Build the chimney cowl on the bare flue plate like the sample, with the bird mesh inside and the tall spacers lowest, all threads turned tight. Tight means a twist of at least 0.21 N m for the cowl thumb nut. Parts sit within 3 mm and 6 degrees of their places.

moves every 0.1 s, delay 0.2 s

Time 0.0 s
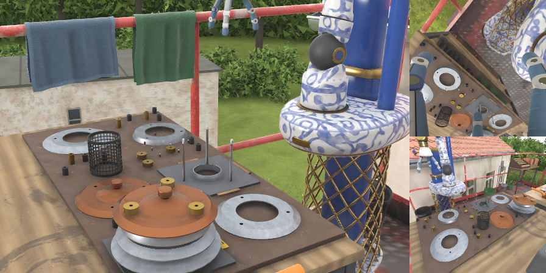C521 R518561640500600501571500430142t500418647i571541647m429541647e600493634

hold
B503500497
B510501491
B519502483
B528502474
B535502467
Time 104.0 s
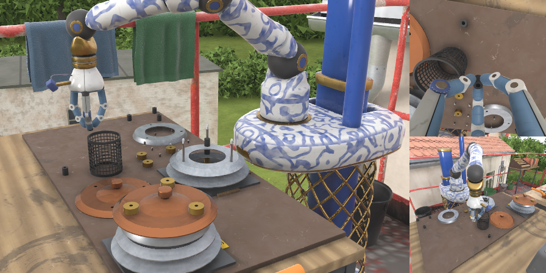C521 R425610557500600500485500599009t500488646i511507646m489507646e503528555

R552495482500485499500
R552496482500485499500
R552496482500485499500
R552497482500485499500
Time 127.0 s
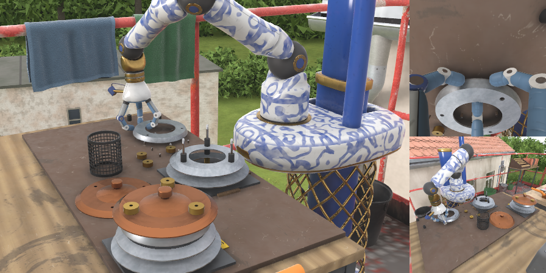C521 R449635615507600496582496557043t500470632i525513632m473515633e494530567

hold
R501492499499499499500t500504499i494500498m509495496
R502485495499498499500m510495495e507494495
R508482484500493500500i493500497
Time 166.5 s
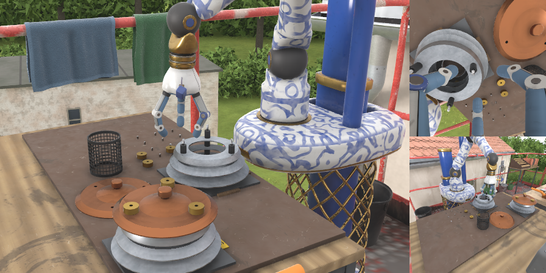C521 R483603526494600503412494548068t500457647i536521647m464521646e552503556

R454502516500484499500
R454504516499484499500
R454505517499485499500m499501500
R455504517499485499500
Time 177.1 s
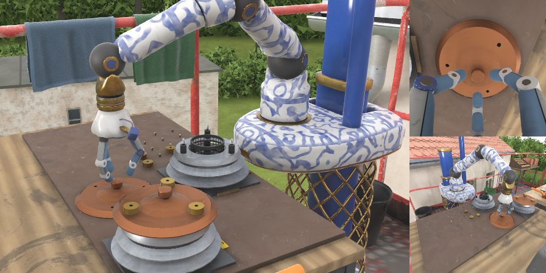C521 R448622507501600500401501487042t500471647i525515647m475514647e517530539

R500512500t500504499i496497499m504498499
R500512500t500510497i489493496m511494496
R500509500t500505500i496498500m503498500
R500506500t500503501i498499501m502499501
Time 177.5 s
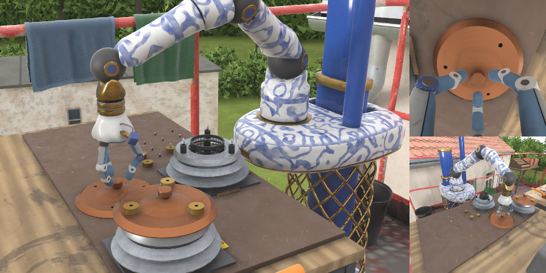C521 R448625507501600500401501487039t500473647i524514647m476514647e517532539

R500503500t500502501i499500502m501500502
Rt500504501i497498501m503498501
Rt500505500i496498500m504498500
Rt500500499i495497500m504497500
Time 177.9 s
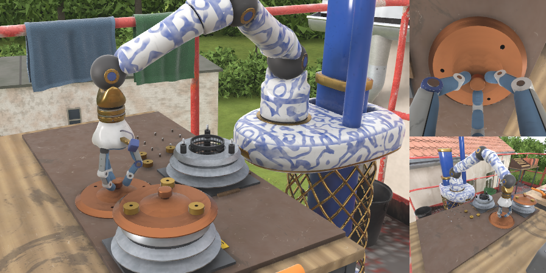C521 R448629507501600500401501487027t500479647i519511646m481511646e516533538

Rt500505498i495497498m505497498
Rt500513494i485491491m514491492
Rt500521490i477487484m523487485
Rt500522488i474485482m526485482
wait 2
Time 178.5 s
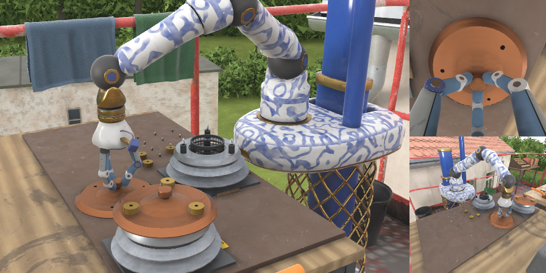C521 R448629507501600500401501487018t500484646i514509646m485509646e516533538

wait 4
R501491501
R502482502
R508469505500504501500
R514457507500508500500
R519452510500511500500e524473511
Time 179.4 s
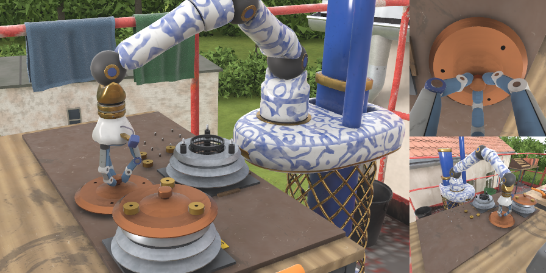C521 R448625507500600500401500487018t500484646i514509646m485509646e517531539

R522452512500513500500e527473512
R526456513500515499500
R530463516500517499500
R538477520501522499500
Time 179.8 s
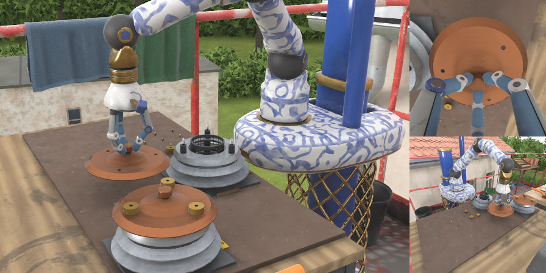C521 R456606511499600499400499503018t500484646i514509646m485509646e528519544

R545490523501526499500
R548496525501528499500
R548498525501528499500e534478531
R547500524501527499500e529481535
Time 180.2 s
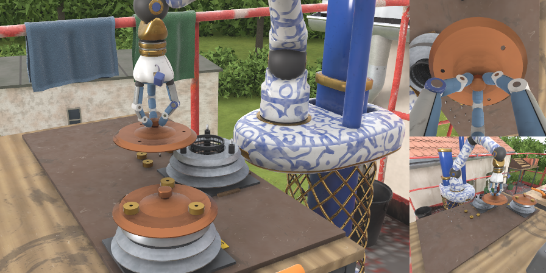C521 R472595519499600499406500535018t500484646i514509646m485509646e542506554

R544501522501526499500e521483540
R535502519501521499500e511487537
R525504514501515499500e504492528
R514507507500508499500
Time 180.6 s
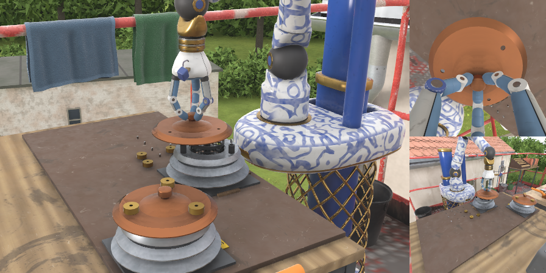C521 R492594529499600499428500570018t500484646i514509646m485509646e555497571

R505508502500503499500
hold
R500501500
hold
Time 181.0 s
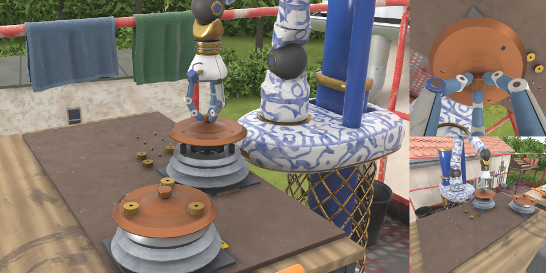C521 R500597533499600499439500579018t500484646i514509646m485509646e556495578

hold
R500502499
R500506499
R500507499
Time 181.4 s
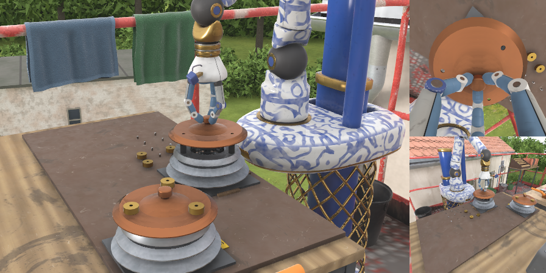C521 R500598533500600499439500579018t500484646i514509646m485509646e556495577

R500505500
R500504501t500520489m526485481
R500503500
hold
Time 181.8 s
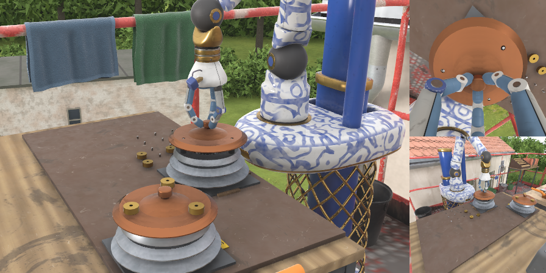C521 R499601533500600500439500579018t500484646i514509646m485509646e557496574

hold
R500499500
hold
hold
hold
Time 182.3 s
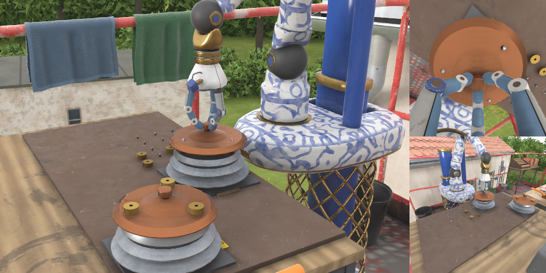C521 R500602533500600499439500579018t500484646i515509646m485509646e557496573

R500500501
R500501501
R500502501
R500503501
R500503500
hold
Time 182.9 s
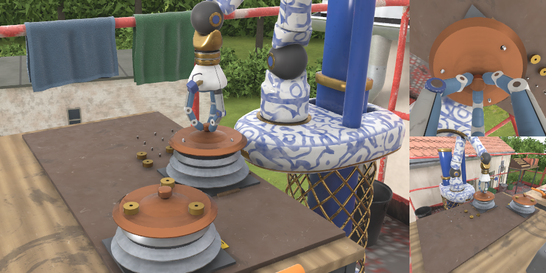C521 R499603533500600499439500579018t500484646i515508646m485509646e557496573

R500500500
hold
hold
R500500500
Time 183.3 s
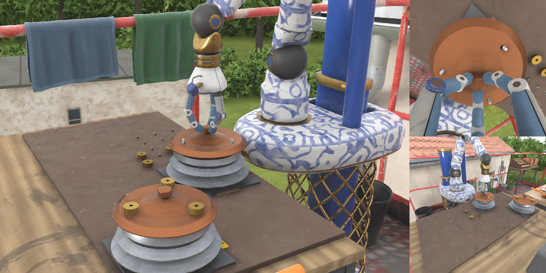C521 R499604533500600499439500579018t500484646i515508646m485509646e557497572

R499501501t500515493i480488488m520488488
Rt500505498i493496497m507496497
Rt500499500i501500500m500501500
Rt500499500i501501500m499501500
R500500500501501500500t500499500i501501500m499501500
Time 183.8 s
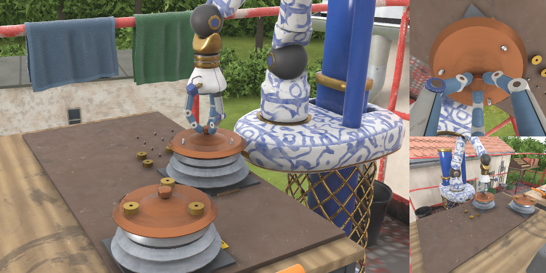C521 R499604533500600499439500579019t500483646i515508647m484509646e557497571

Rt500498499i501501499m499501499
R500500500500500500500t500494499i505503499m496502499
R500500500t500494500i506503500m495503500
Ri504502500m496502500
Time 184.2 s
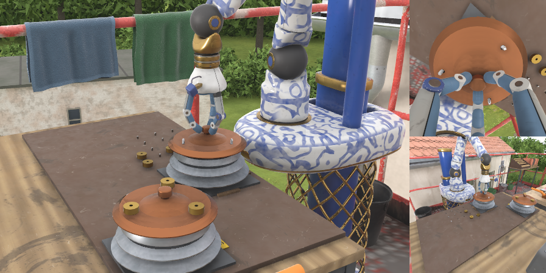C521 R499604533500600500440500580024t500480646i517510646m482511646e557497571

hold
R500500500
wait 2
R500492501500499500500t500495500i504503500m496502500
R498485501500496500500
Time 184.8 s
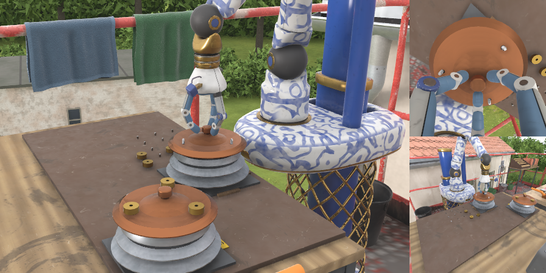C521 R499604533500600500439500580034t500475646i522512646m478513646e557497571

R495484502500488500500
R490487504500478500500
R485492507500465500500
R480496508499454501500
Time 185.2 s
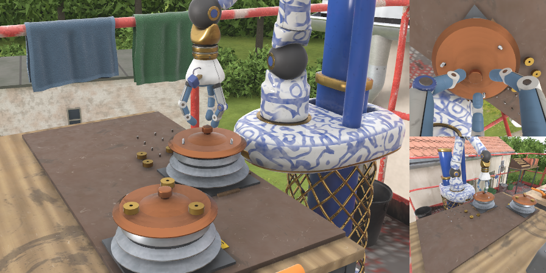C521 R498599533500600500433500574043t500470646i525515646m475515646e556496575

R478501508499450501500
R478503509500448500500
R478506509500448500500
R478508509500448501500
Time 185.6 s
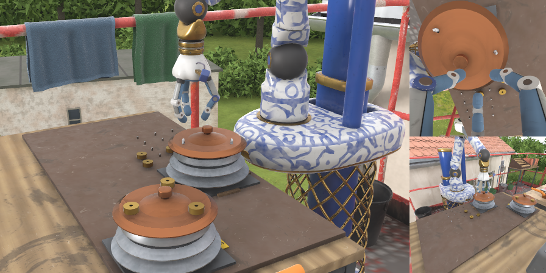C521 R490598537499600499402499518044t500470646i526515646m474515646e551496576

R478509510500448501500
R478509509500448501500
R477509509499448501500
R478510509500448501500
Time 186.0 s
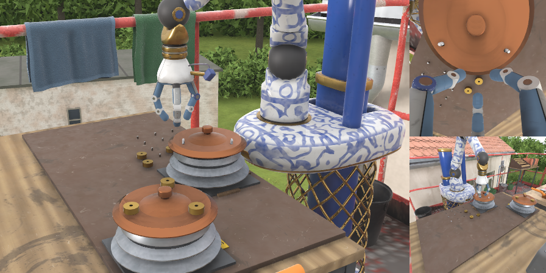C521 R480601541500600500419500442044t500470646i526515646m474515646e545498572

R478512509500448501500e482507492
R478516509500448500500
R478526509500449501500
R480535509500453501500
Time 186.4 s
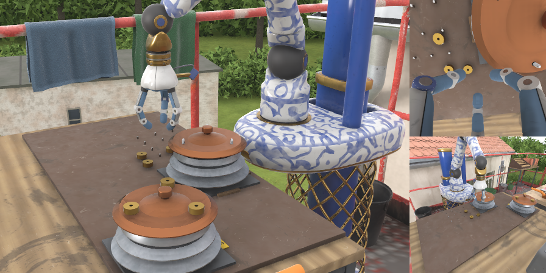C521 R469607546500600500495500400044t500470646i526515646m474515646e536500569

R485537506500465501500
R491535503500477501500
R496525502500489501500
R499515501
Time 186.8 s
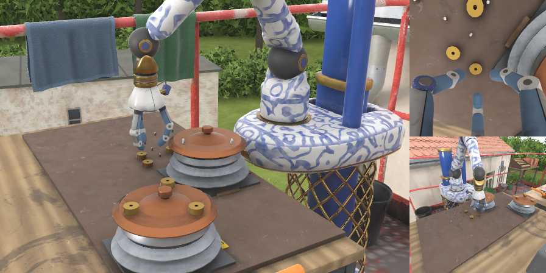C521 R461623549500600500554500416044t500470646i526515646m474515646e524506566

R500506501500499500500
R500501500
hold
hold
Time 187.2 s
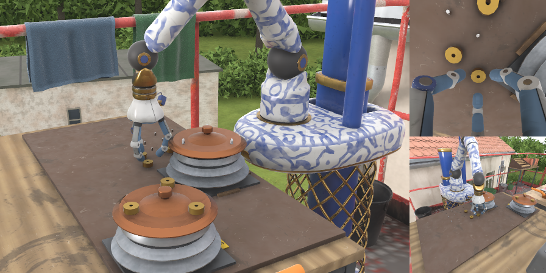C521 R461628550500600500560500420044t500470646i526515646m474515646e519509564

R501504500t500501500i500499500
R501508499t500504499i495497499m505497499
R500511499t500502500i499499500m501499500
R500512500t500504501i497498501m503498501
R500509500t500503501i497498501m502499501
